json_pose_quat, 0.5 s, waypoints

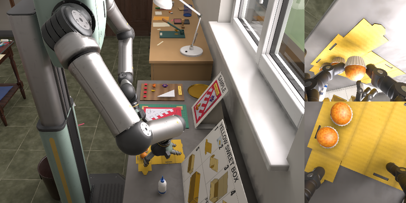R 335 -123 30, -14 26 -96, 88 48 0, 100, tips 0 -60 145, 23 103 129, 0 58 146, -23 103 129. L 276 9 47, 33 -40 -86, 77 63 0, 30, tips 0 25 145, 23 -82 143, 0 -23 146, -23 -82 143. Base. Camera 294 -985 963, 2 81 -58, 100 -3 -1
{"right": {"position": [0.335, -0.123, 0.030], "rotation": [0.126, -0.506, -0.850, -0.077], "gripper": 0.100, "thumb": [0.000, -0.060, 0.145], "index": [0.023, 0.103, 0.129], "middle": [0.000, 0.058, 0.146], "ring": [-0.023, 0.103, 0.129]}, "left": {"position": [0.276, 0.009, 0.047], "rotation": [0.242, 0.414, 0.870, -0.113], "gripper": 0.030, "thumb": [0.000, 0.025, 0.145], "index": [0.023, -0.082, 0.143], "middle": [0.000, -0.023, 0.146], "ring": [-0.023, -0.082, 0.143]}, "base": [0.000, 0.000, 0.000]}

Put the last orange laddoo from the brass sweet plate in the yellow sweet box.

{"left": {"position": [0.275, -0.010, 0.023], "rotation": [0.271, 0.423, 0.854, -0.133], "gripper": 0.016, "thumb": [0.000, 0.020, 0.144], "middle": [0.000, -0.016, 0.144]}}
